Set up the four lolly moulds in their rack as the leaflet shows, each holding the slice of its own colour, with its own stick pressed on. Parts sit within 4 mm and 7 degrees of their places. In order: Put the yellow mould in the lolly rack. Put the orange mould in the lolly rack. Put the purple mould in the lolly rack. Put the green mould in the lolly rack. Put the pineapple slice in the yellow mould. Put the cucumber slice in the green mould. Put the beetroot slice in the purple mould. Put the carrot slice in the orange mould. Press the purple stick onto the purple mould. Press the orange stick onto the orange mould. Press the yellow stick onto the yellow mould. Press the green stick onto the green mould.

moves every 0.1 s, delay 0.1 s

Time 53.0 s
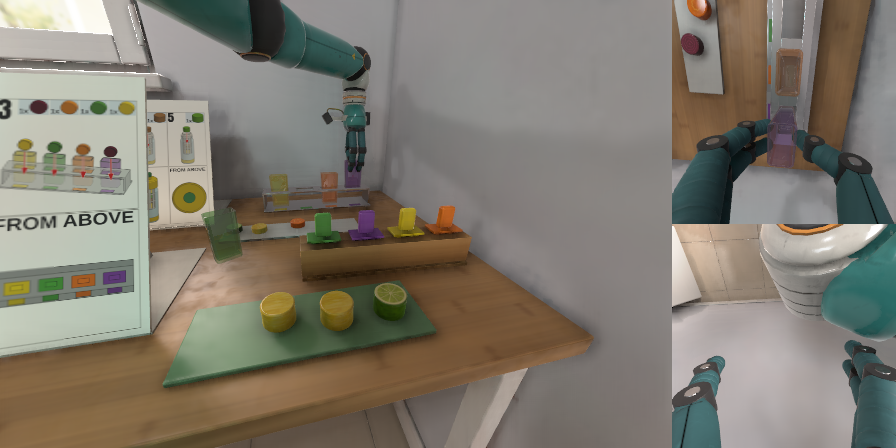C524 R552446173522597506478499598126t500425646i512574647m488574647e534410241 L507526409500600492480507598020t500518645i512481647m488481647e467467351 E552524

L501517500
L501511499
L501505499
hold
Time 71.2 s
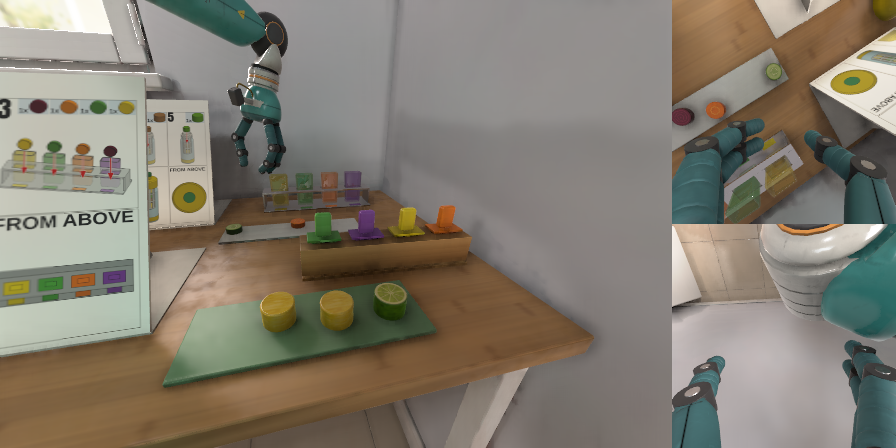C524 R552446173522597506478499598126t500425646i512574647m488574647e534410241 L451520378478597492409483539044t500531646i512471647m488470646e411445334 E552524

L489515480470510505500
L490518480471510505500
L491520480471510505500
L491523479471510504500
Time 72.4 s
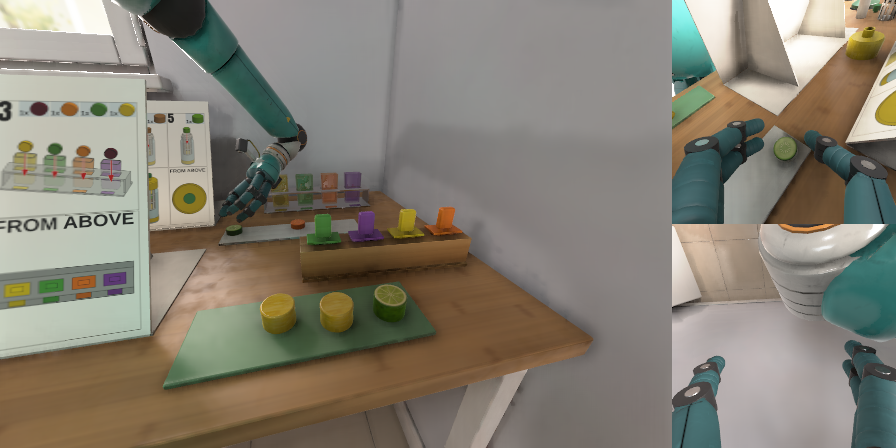C524 R552446173522597506478499598126t500425646i512574647m488574647e534410241 L443541358455556430426521564044t500531646i512471647m488470646e439460350 E552524

hold
L499508499
L498516498
L499518498499500500500
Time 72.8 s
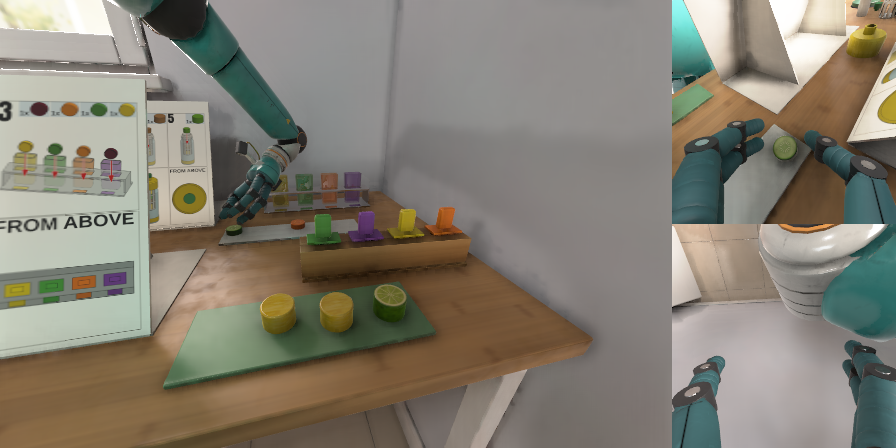C524 R552447173522597506478499598126t500425646i512574647m488574647e534410241 L443543358455556431426520564044t500531646i512471647m488470646e440461350 E552524

L500515500
L500509500
hold
hold
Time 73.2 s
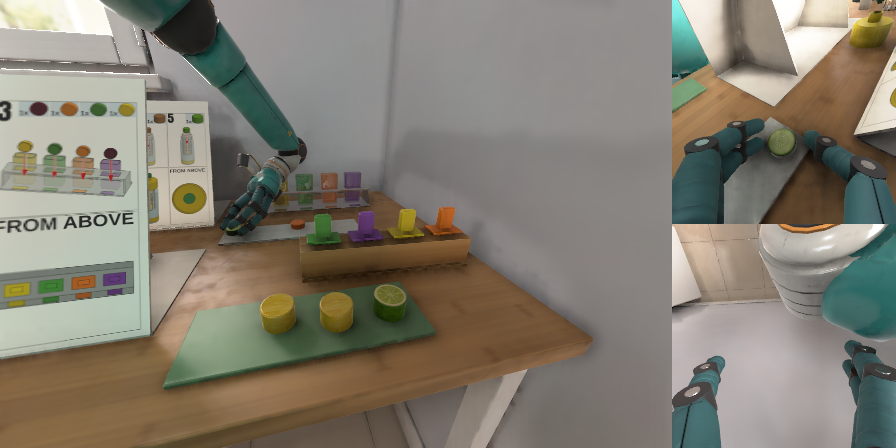C524 R552447173522597506478499598126t500425646i512574647m488574647e534410241 L442548358455555430426521564044t500531645i512471647m488470646e442465350 E552524

Lt500492500i500509500m500508500
L501501500t500488500i500512500m500512500
Lt500488500i500512500m500512500
L501500500t500497500i500501500m500501500
L500499500t500497499i500503499m500505499
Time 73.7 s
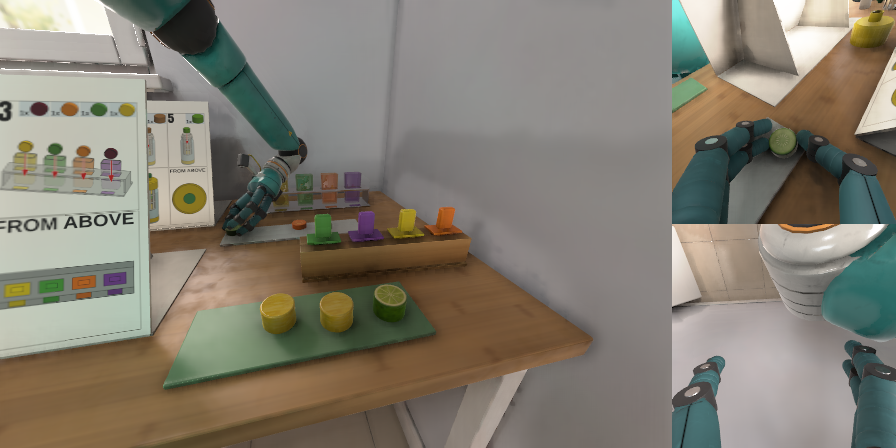C524 R552447173522597506478499598126t500425646i512574647m488574647e534410241 L443548358455556430426521564028t500522645i512479647m488477647e442465350 E552524

L500497501501500500500t500493497i500505498m500508497
L500489501502499500500t500493497i500505498m500507498
L502480502505498499500t500496499i500502500
L508469511513495498500
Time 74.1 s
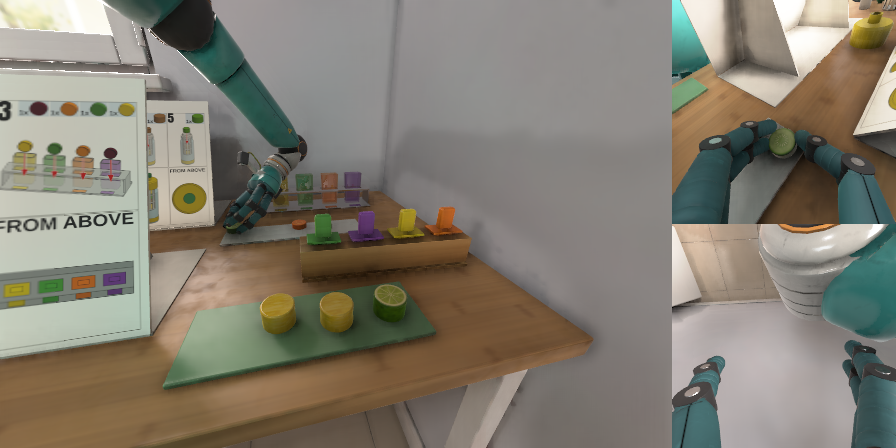C524 R552446173522597506478499598126t500425646i512574647m488574647e534410241 L443546358456557431426520564022t500520645i512485645m488478647e441463350 E552524

L513462520522492497500
L517464525527489497500
L519470524527488496500
L520477524527489496500
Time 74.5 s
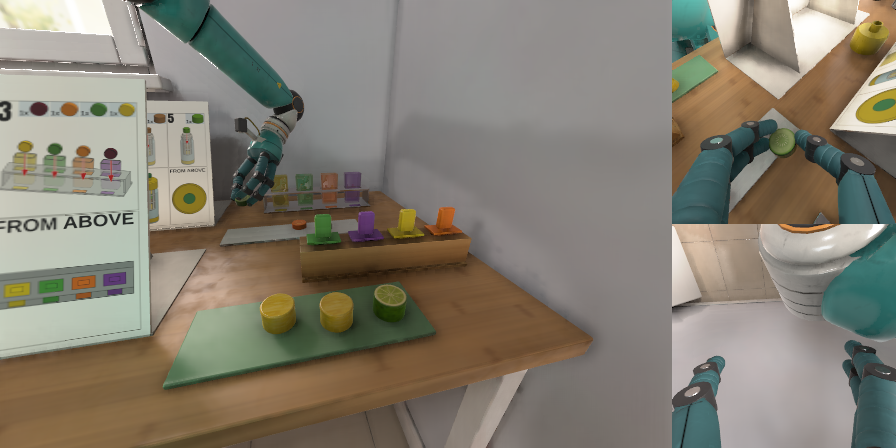C524 R552447173522597506478499598126t500425646i512574647m488574647e534410241 L448532365465576446420505559022t500520645i512485646m488478647e429451346 E552524

L520481524528489496500
L519484525528489496500
L519486526528488496500
L520488528529488496500
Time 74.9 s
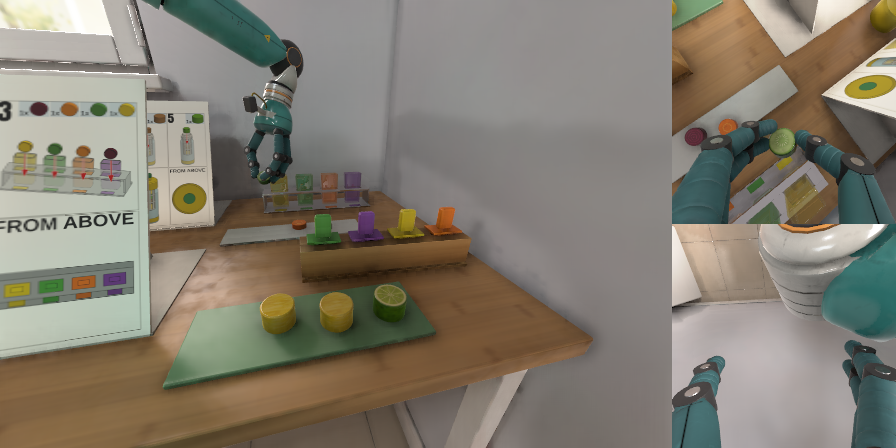C524 R552447173522597506478499598126t500425646i512574647m488574647e534410241 L457524377477594477411489544022t500520645i512485646m488478647e420446340 E552524

L522489529529489496500
L525489531528489497500
L527491531526490497500t500495499i500501500
L525496527520492497500
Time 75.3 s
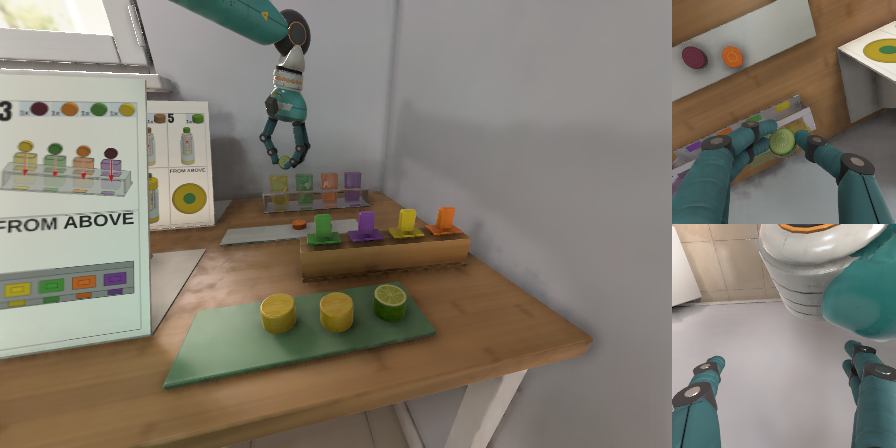C524 R552447173522597506478499598126t500425646i512574647m488574647e534410241 L466519390482597514404480521022t500520645i512485646m488478647e418445339 E552524

L520500521514494498500t500494498i500502499m500508498
L511505512508497499500t500496498i500501499m500507498
L504508503t500496499
L500509500501500500500t500497499i500499500
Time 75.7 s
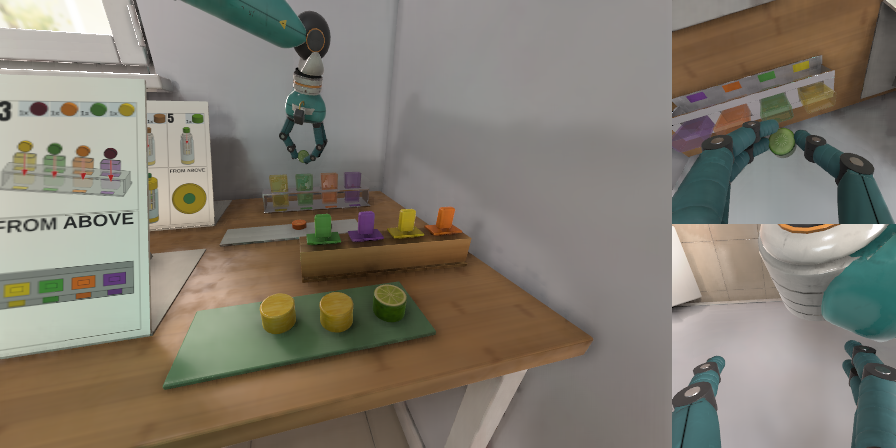C524 R552447173522597506478499598126t500425646i512574647m488574647e534410241 L474518400483593533403479508021t500519645i512486646m488478647e423445342 E552524

L500508500
Lt500496499m500506499
L500501499
hold
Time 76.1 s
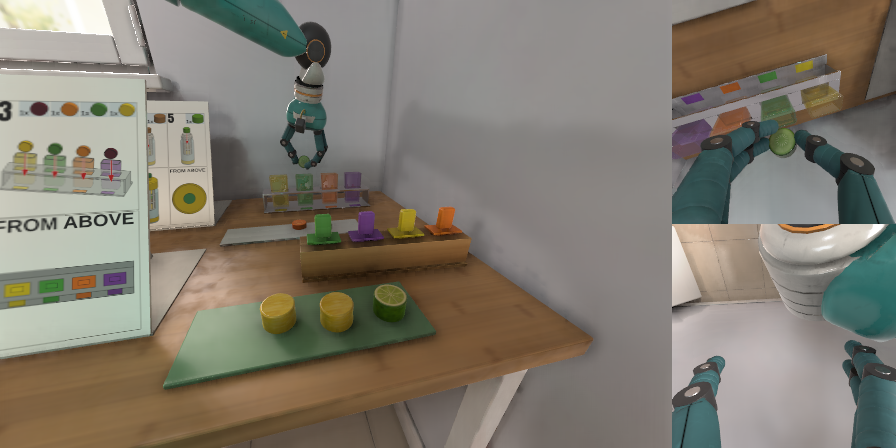C524 R552447173522597506478499598126t500425646i512574647m488574647e534410241 L475522400483592535402479507021t500520645i512486645m488478647e424446342 E552524

hold
L499506500501502499500
L499512499503503499500
L498513499502502500500
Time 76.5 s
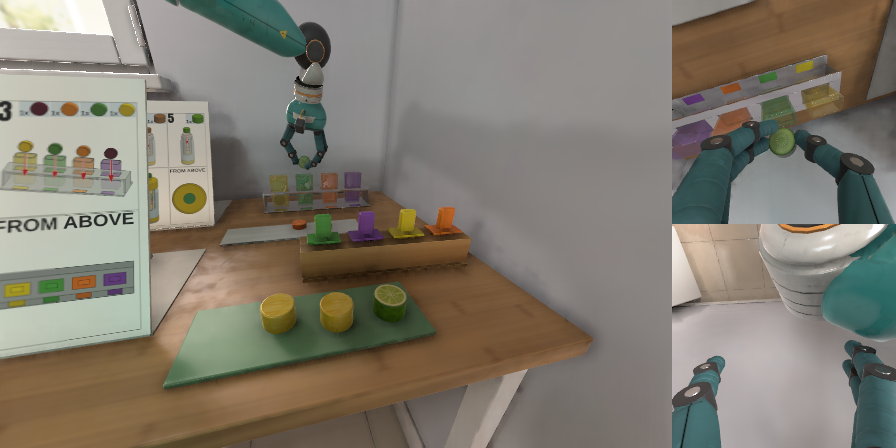C524 R552447173522597506478499598126t500425646i512574647m488574647e534410241 L475523400484592536402480508021t500520645i512486645m488478647e423446342 E552524

L499511499
L500507500
L500503500
hold
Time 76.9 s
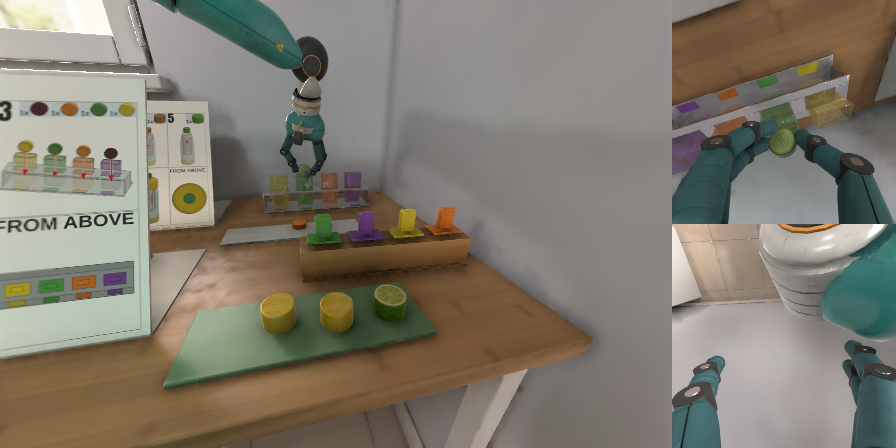C524 R552447173522597506478499598126t500425646i512574647m488574647e534410241 L474527400484591538403479509021t500520645i512486645m488478647e423447342 E552524

hold
hold
Lt500497499m500505499
L500501500t500499500m500502500
L499501500t500501500i500499500m500499500
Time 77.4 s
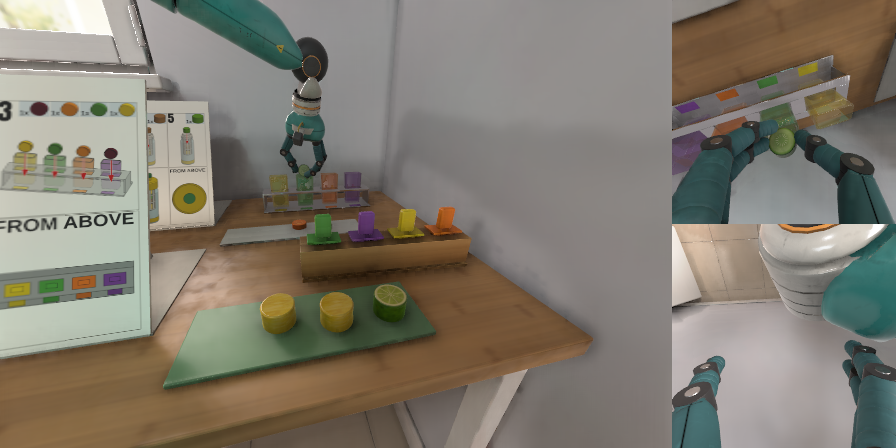C524 R552447173522597506478499598126t500425646i512574647m488574647e534410241 L474527400484591538403479509021t500520645i512486645m488478647e423447342 E552524

L499499500t500502500i500498500m500498500
L500493498498499499500t500503500i500496500m500496500
L503486494496497497500t500504500i500495500m500495500
L506484486490493492500t500509500i500488501m500492500
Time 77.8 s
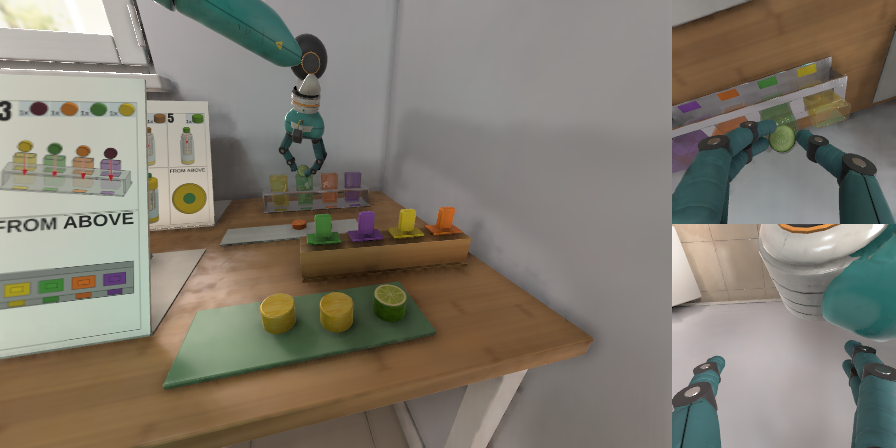C524 R552446173522597506478499598126t500425646i512574647m488574647e534410241 L474525399485592536402481509027t500523646i512483645m488475647e423446342 E552524

L508486478483489487500i500489501m500495499
L509490476479487485500i500491501m500498499
L508495476478487485500
L506501478478486485500
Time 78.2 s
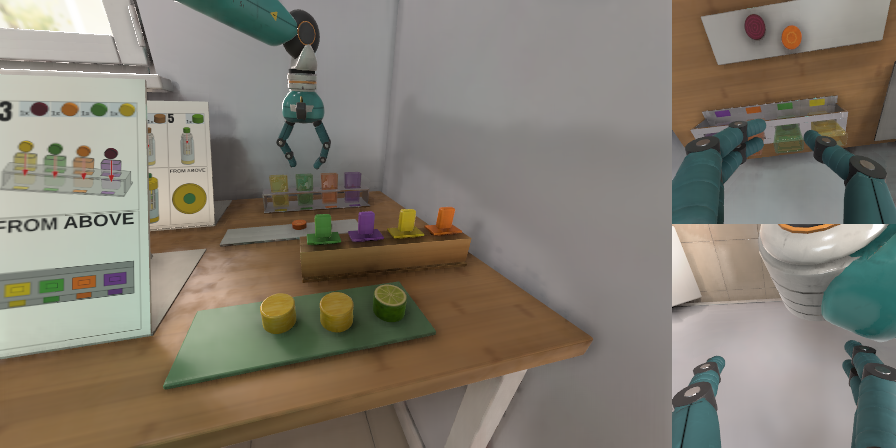C524 R552447173522597506478499598126t500425646i512574647m488574647e534410241 L478520389499599510400500495043t500531646i512472646m488470646e420445340 E552524

L505505480479486484500
L505509480479486484500
L505511480478486485500
L505512482478486485500
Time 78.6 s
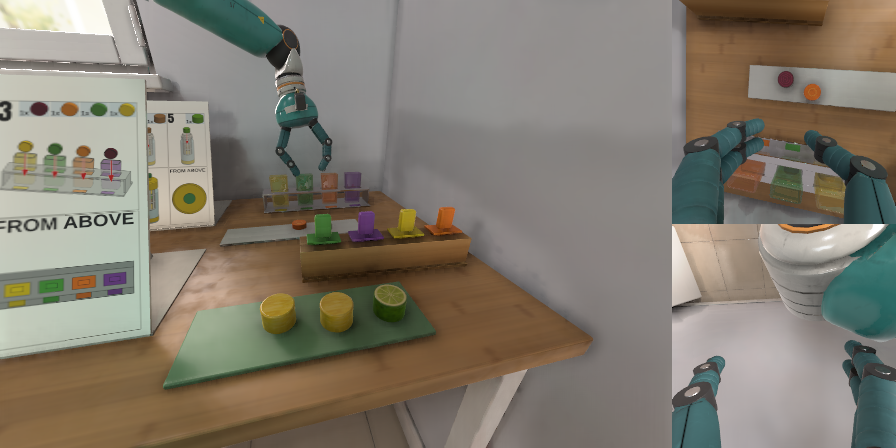C524 R552447173522597506478499598126t500425646i512574647m488574647e534410241 L481523379523596482406517472044t500531646i512471646m488470646e418445339 E552524

L506514483478485485500
L507516482478485485500
L508517482479486485500
L508519481481486485500
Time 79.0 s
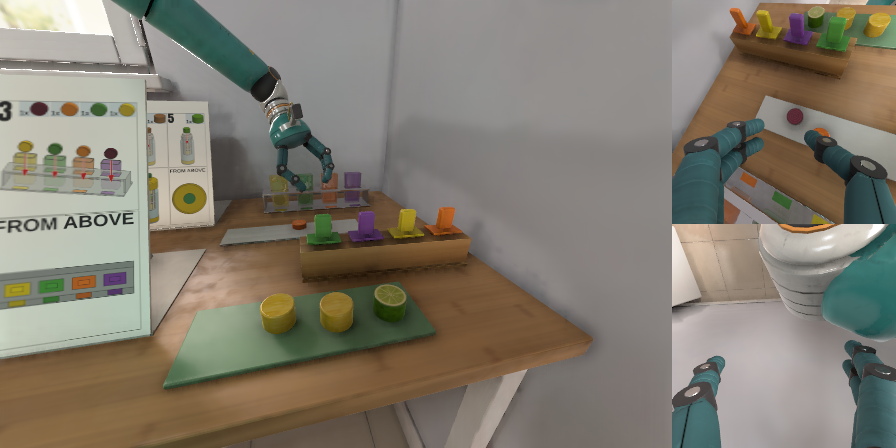C524 R552447173522597506478499598126t500425646i512574647m488574647e534410241 L484529371548578461419523446044t500531646i512471646m488470646e418448340 E552524

L507521481482487486500
L505519484486490490500
L503517489491493493500
L501514494496496496500
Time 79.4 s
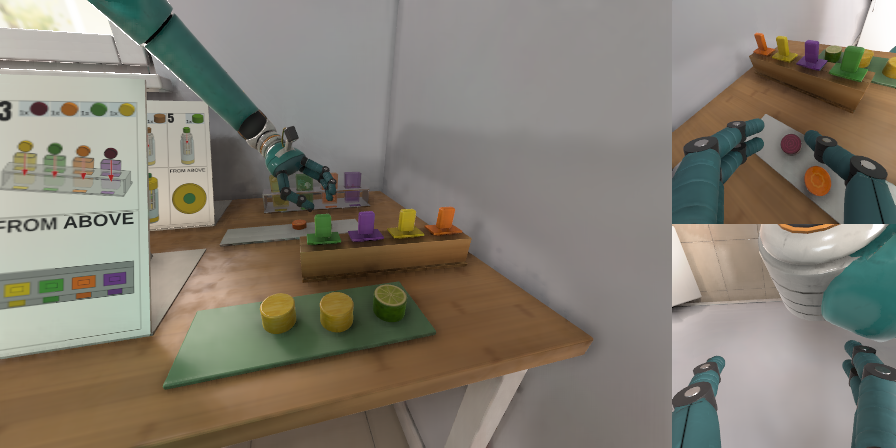C524 R552446173522597506478499598126t500425646i512574647m488574647e534410241 L487537364568558455434521428044t500531646i512471646m488470646e420452342 E552524

L501511497e507504504
L501506499
hold
hold
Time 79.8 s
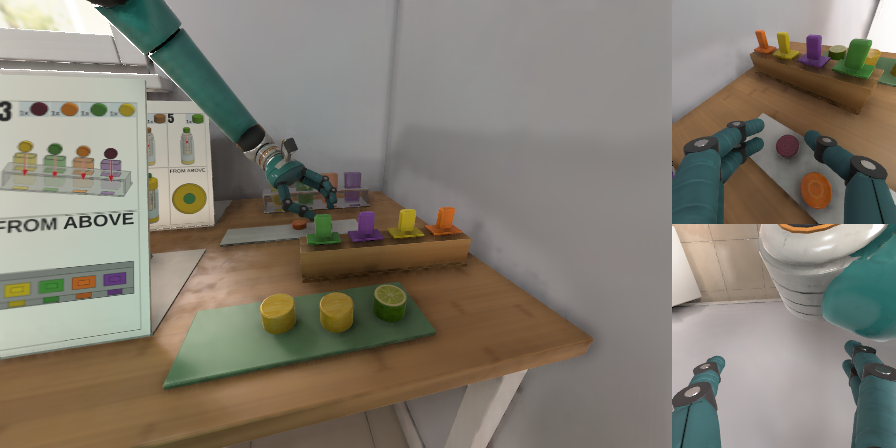C524 R552447173522597506478499598126t500425646i512574647m488574647e534410241 L488541363570556455436522426044t500531646i512471646m488470646e422454343 E552524

hold
L503507498499500501500
L506515496
L505518497
L502516500
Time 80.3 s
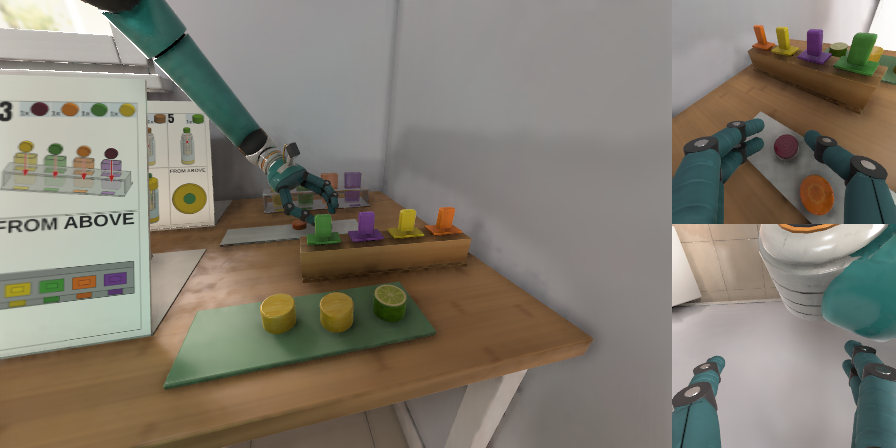C524 R552447173522597506478499598126t500425646i512574647m488574647e534410241 L489544362570556455436520426044t500531646i512471646m488470646e424456344 E552524

L500510501
hold
hold
hold
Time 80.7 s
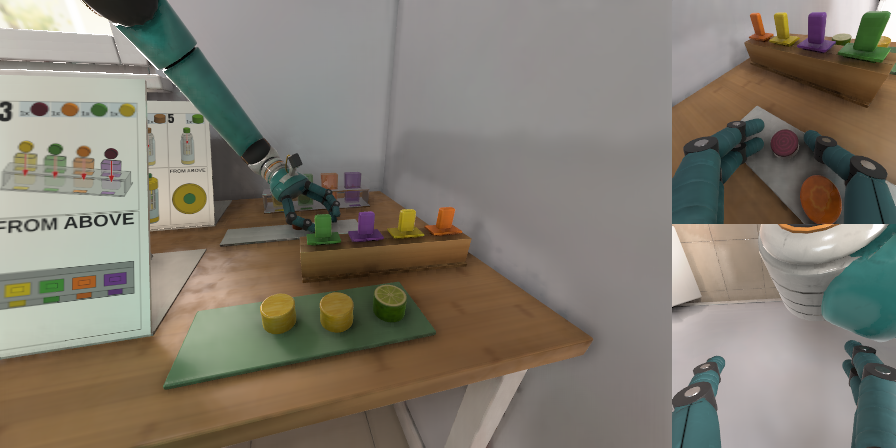C524 R552447173522597506478499598126t500425646i512574647m488574647e534410241 L489548362570556455436520426043t500530645i512471646m488470646e426458346 E552524

L499502500t500496500i500504500m500504500
Lt500488500i500512500m500512500
hold
L500500500t500489500i500511500m500512500
Lt500499499i500500499m500501499
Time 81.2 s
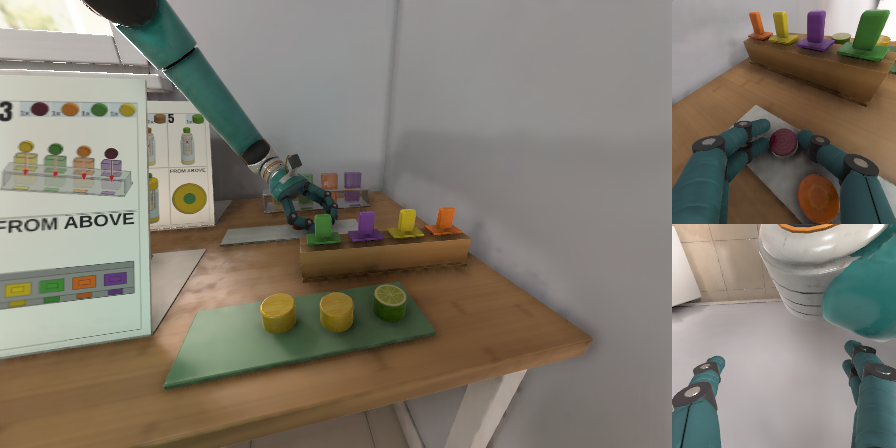C524 R552447173522597506478499598126t500425646i512574647m488574647e534410241 L489548362569556455436520426027t500522646i512479647m488478647e426458346 E552524

L500497500t500496498i500501499m500504498
L501491501501501501500i500499499
L503483505503502502500t500495499i500502500m500505499
L506477513508506506500t500496499
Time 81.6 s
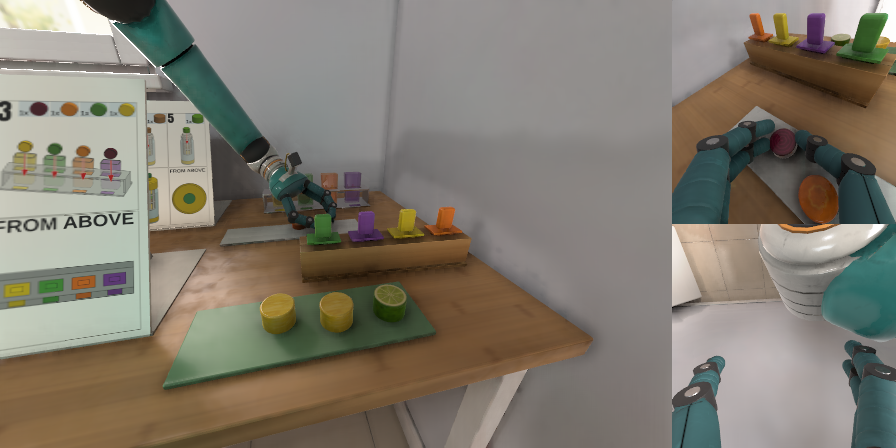C524 R552447173522597506478499598126t500425646i512574647m488574647e534410241 L489546362569557455435520427023t500520645i512482646m488478646e425457345 E552524

L509473520514511511500
L510473523518513514500t500496499m500506499
L509474523519514514500
L509477522520515515500t500497499
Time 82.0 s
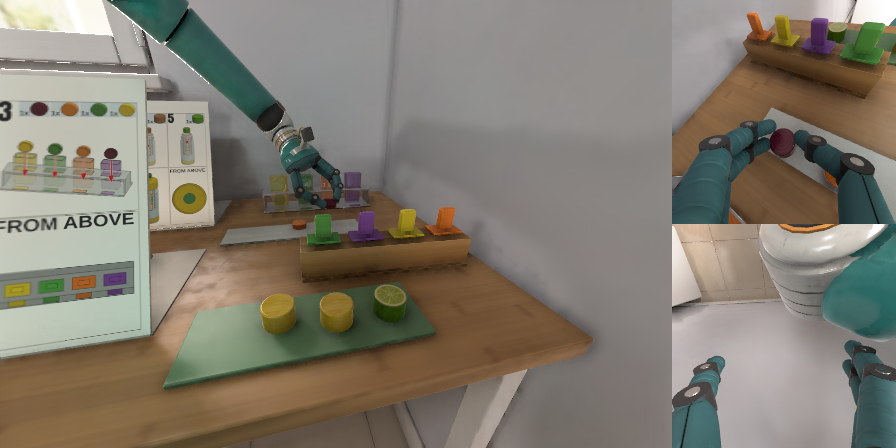C524 R551447173522597506478499598126t500425646i512574647m488574647e534410241 L492537368557570457425522438022t500519645i512484646m488478647e424451344 E552524

L510480522521515516500t500497499i500501500m500506498
L511482523521514516500t500495499i500502500m500507498
L511483523521514516500t500494498i500503499m500508497
L511485523521514516500t500493498i500503499e523490504
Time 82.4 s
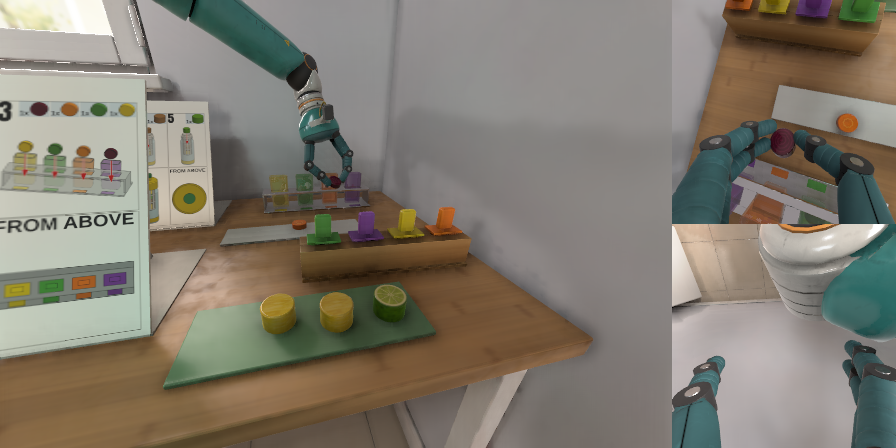C524 R552447173522597506478499598126t500425646i512574647m488574647e534410241 L496527379527593475408518465020t500519645i512484646m488479647e430447345 E552524

L512487522521515516500t500493498i500503499m500509498e526489504
L514488524521515516500t500492497i500503499m500510497
L516490526521514516500t500492497
L517492529521513515500t500491497i500503499m500512496
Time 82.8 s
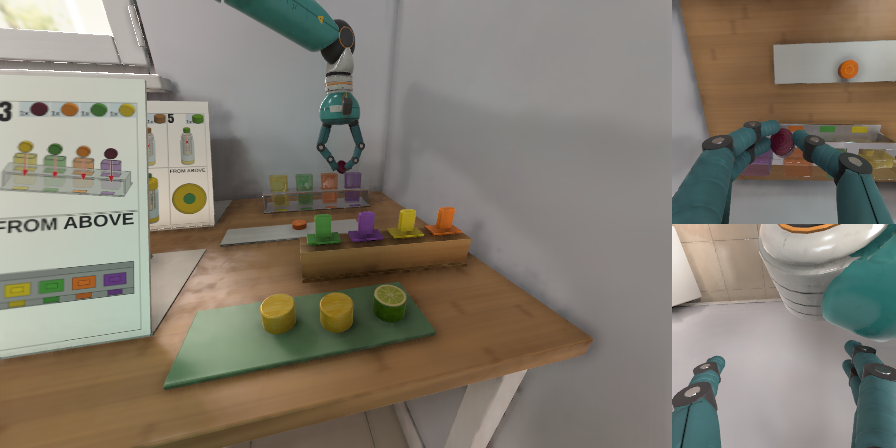C524 R551447173522597506478499598126t500425646i512574647m488574647e534410241 L500521390502600502401502489017t500517645i512488645m488480647e440444347 E552524

L517493530519513514500t500492498
L515496526515510511500
L512501520511507508500
L506507511506504504500t500494498i500500501m500512497
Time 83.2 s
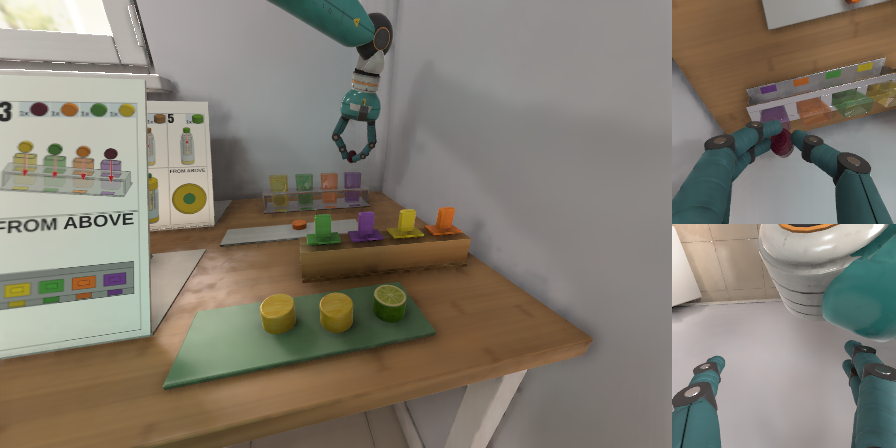C524 R552447173522597506478499598126t500425646i512574647m488574647e534410241 L507518403485594529402483505014t500516645i512490644m488480647e454443348 E552524

L502509504t500498499i500497501m500509498
L499508500i500496501m500508498
L499507499
Lt500497499m500507498
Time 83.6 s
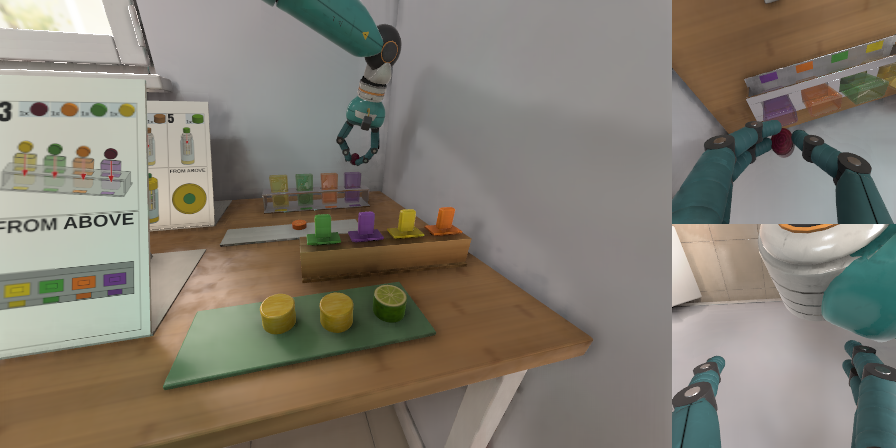C524 R552447173522597506478499598126t500425646i512574647m488574647e534410241 L509521406483592535402479507015t500517645i512489645m488480647e458445349 E552524

hold
L500500500
hold
L499501501
L497505502502502500500
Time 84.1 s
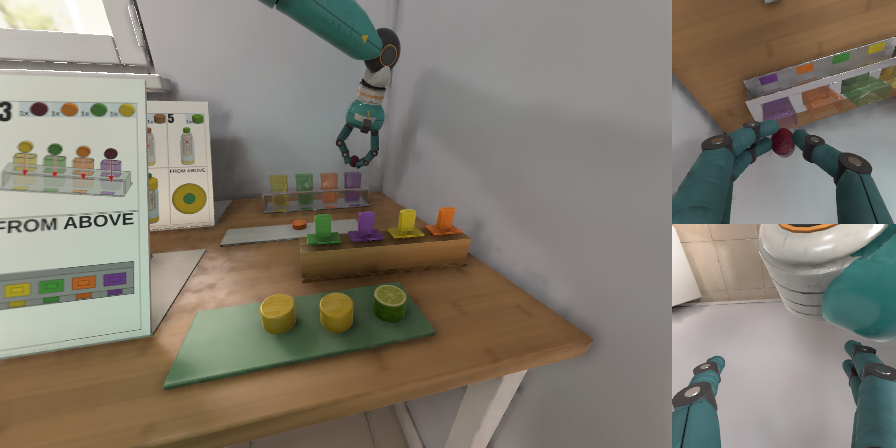C524 R552447173522597506478499598126t500425646i512574647m488574647e534410241 L508522406483592535402479507017t500518645i512487645m488481647e457445349 E552524

L496510502503504500500
L497513501502504500500
L499513501
L500509500501501500500
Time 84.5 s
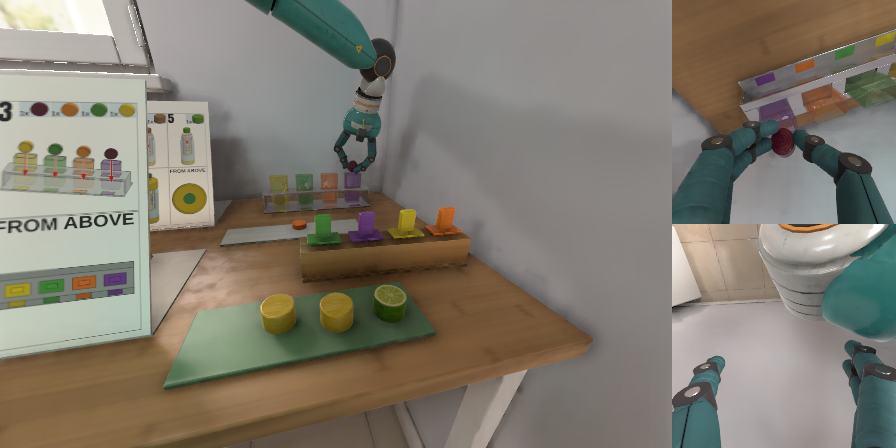C524 R551447173522597506478499598126t500425646i512574647m488574647e534410241 L507526407485591538403479511017t500518645i512487645m488481647e456446349 E552524

Lt500496499i500499501
L498503500500500500500t500494498m500509497
Lt500493498i500498502
Lt500495498i500499501m500507497
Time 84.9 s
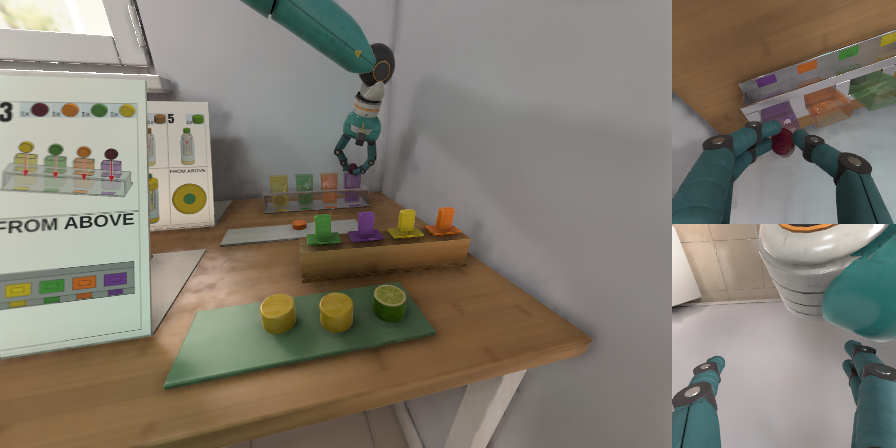C524 R552447173522597506478499598126t500425646i512574647m488574647e534410241 L507527407485591539403479511016t500517645i512489644m488481647e456447349 E552524

Lt500499499m500502499
L498503501t500501500i500499500m500499500
Lt500503500i500497500m500498500
L498501500t500504500i500495501m500497500
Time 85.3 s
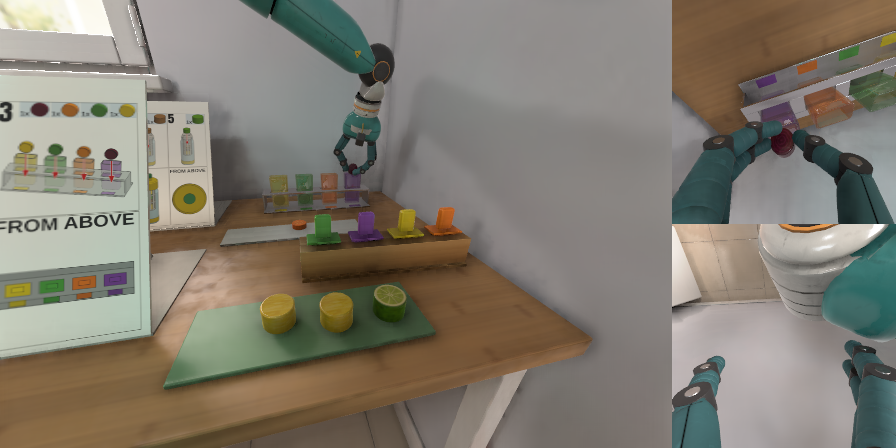C524 R552447173522597506478499598126t500425646i512574647m488574647e534410241 L507528407485591539403480511016t500518645i512490643m488480647e456447349 E552524

L497493498498501501500t500505500i500494501m500496500e499493498
L495485493495503503500t500511500i500482503m500489500
L489480483488509506500m500492500
L482482474481513509500i500488502m500495500
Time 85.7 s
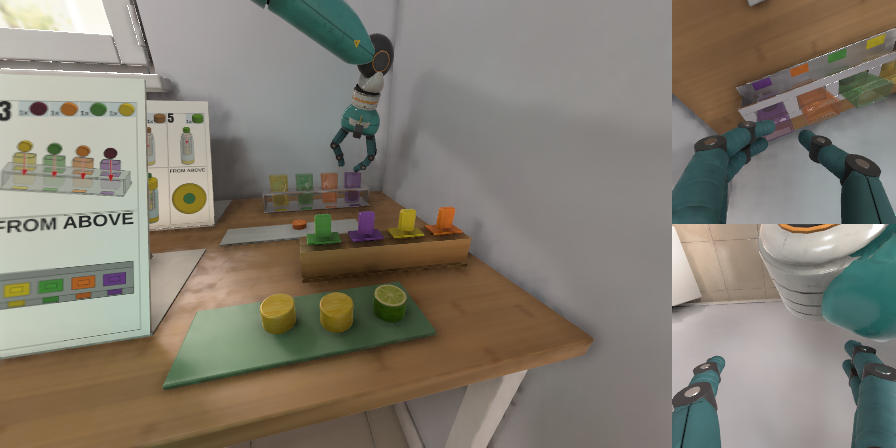C524 R552447173522597506478499598126t500425646i512574647m488574647e534410241 L505524404484592534404477516035t500527645i512479645m488472647e455444348 E552524

L478487472477515510500m500499500
L477494475476516511500
L478499477475517511500
L480502478475517511500
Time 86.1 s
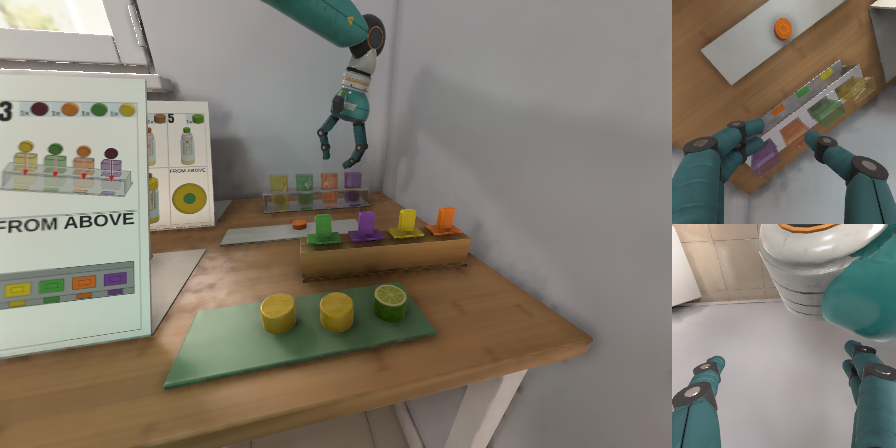C524 R551447173522597506478499598126t500425646i512574647m488574647e534410241 L496519392475596508415474546044t500531645i512471646m488470647e450443348 E552524

L481506479475517511500
L482509479476516511500
L482512480476516511500
L482514481476516511500
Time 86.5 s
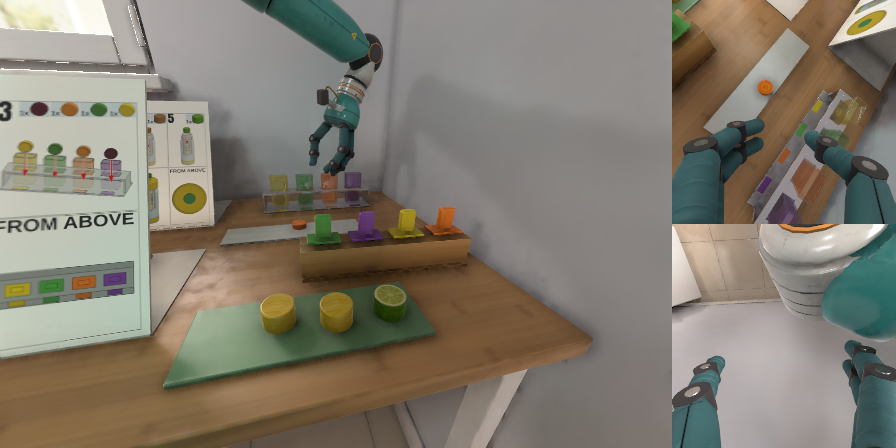C524 R552447173522597506478499598126t500425646i512574647m488574647e534410241 L487522382459589482433484573044t500531645i512471646m488470647e455446349 E552524

L482517480476517511500
L483520480477517511500
L483523478477516511500
L484524478479515510500
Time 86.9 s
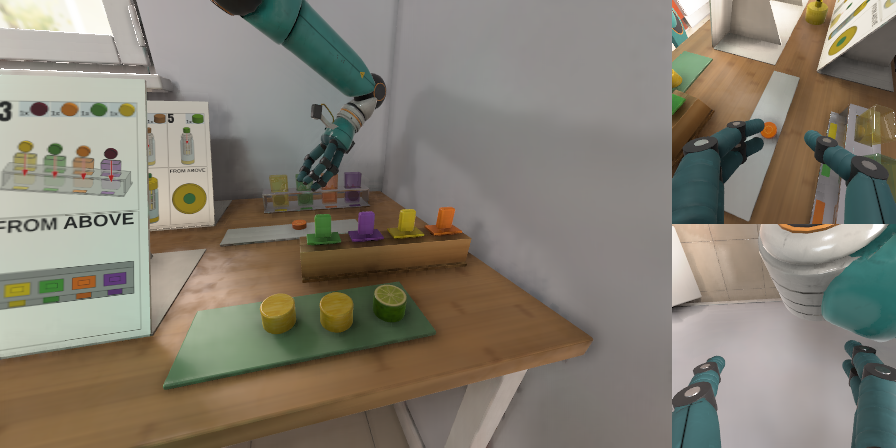C524 R552447173522597506478499598126t500425646i512574647m488574647e534410241 L479529373439571466455504589044t500531645i512471646m488470647e462454350 E552524

L487524481483512508500e515519500
L491521487488508506500
L495517494494504503500
L499513499
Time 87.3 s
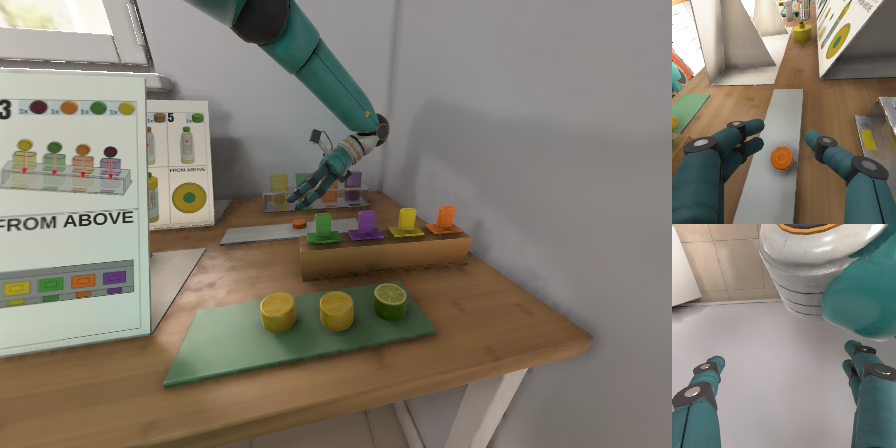C524 R552446173522597506478499598126t500425646i512574647m488574647e534410241 L474538366426556462468521592044t500531645i512471646m488470647e468462350 E552524

hold
hold
L500500500
hold
L500502499
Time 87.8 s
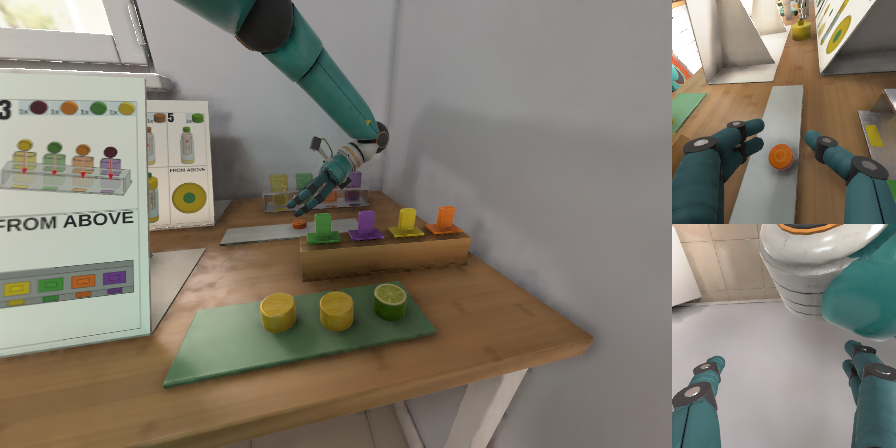C524 R552446173522597506478499598126t500425646i512574647m488574647e534410241 L474540366426556462468521592044t500531645i512471646m488470647e470465350 E552524

L504508496t500497500i500502500m500503500
L507515494t500498501i500501501m500502500
L505518495t500497499i500502500m500503499
L501517498t500499500i500500501m500501500
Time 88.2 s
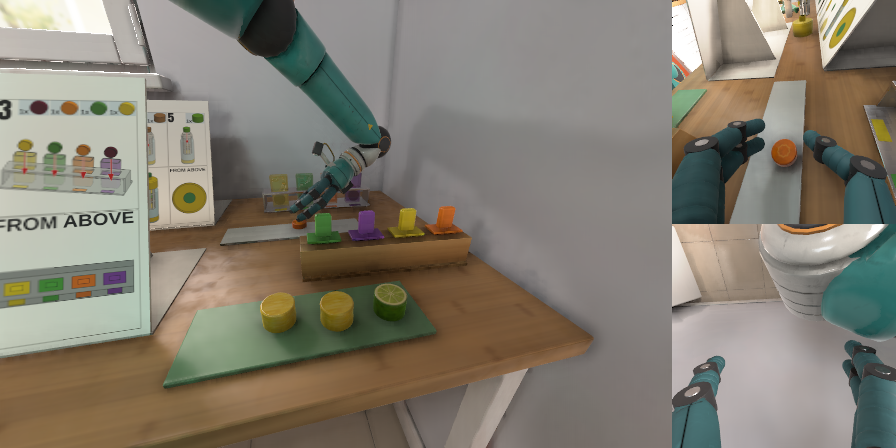C524 R552446173522597506478499598126t500425646i512574647m488574647e534410241 L475543365426556462468521592042t500530645i512472646m488471647e471467350 E552524

L499511500t500501500
Lt500501500
Lt500501500
Li500500499
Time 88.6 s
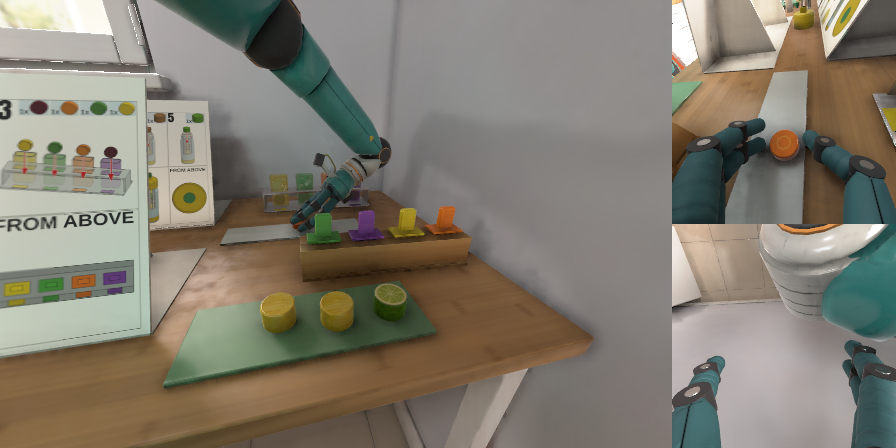C524 R552446173522597506478499598126t500425646i512574647m488574647e534410241 L476548364426556462468521592041t500529645i512472647m488472647e473470350 E552524

Lt500497500i500506499m500504500
L500502501t500489500i500513499m500512500
Lt500489500i500512500
L500502501t500489500i500506500m500513499
L500501500t500497499i500500499m500506498
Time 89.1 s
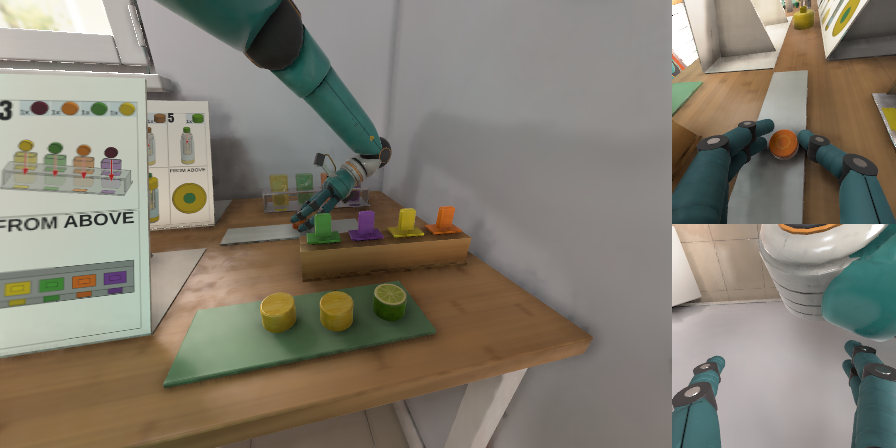C524 R552446173522597506478499598126t500425646i512574647m488574647e534410241 L476548365426556462468521592028t500523646i512483646m488474648e473470350 E552524

Lt500494497i500501499m500508497
L500499500t500490495i500504498m500510496
L500491501502499499500t500490496
L501480502505497498500i500504499m500508498
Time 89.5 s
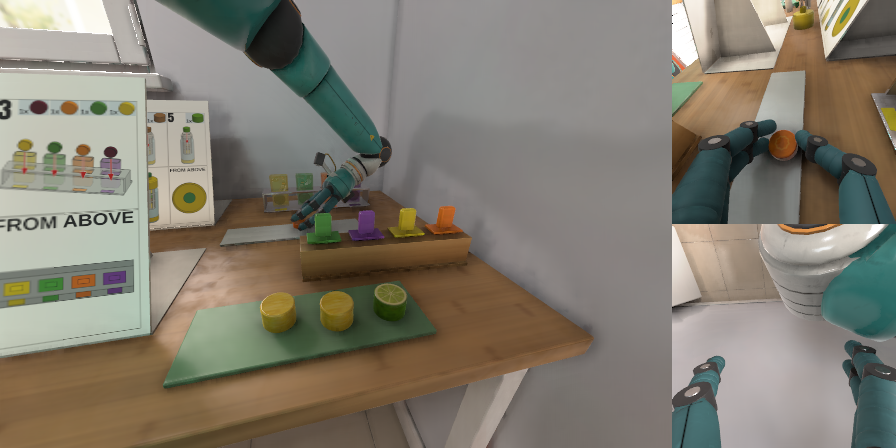C524 R552446173522597506478499598126t500425646i512574647m488574647e534410241 L476547364426556462468521592022t500520644i512485645m488478646e473470350 E552524

L503469508512491495500t500498500i500499501m500506499
L504464513519486492500t500499500
L505465516522483491500
L506470515523482491500t500497500
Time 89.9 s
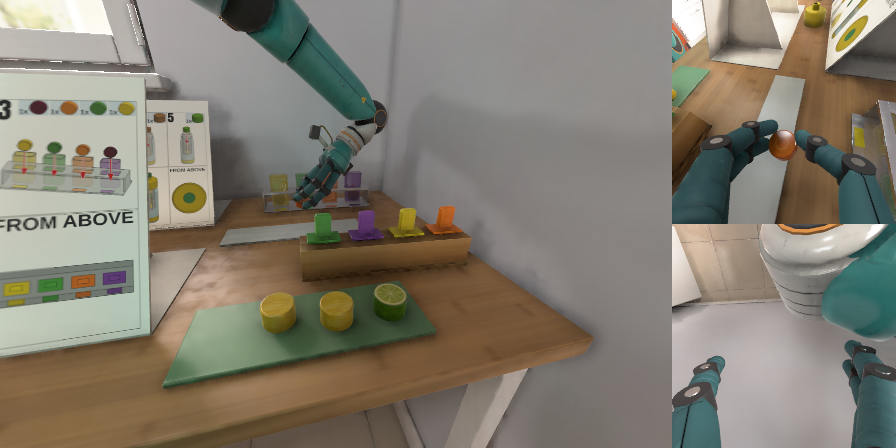C524 R552446173522597506478499598126t500425646i512574647m488574647e534410241 L478535369437570465455505589022t500520645i512485645m488478647e464458351 E552524

L506475515523482491500
L506477517523483490500
L506479518523483490500e473480494
L506482519523483491500
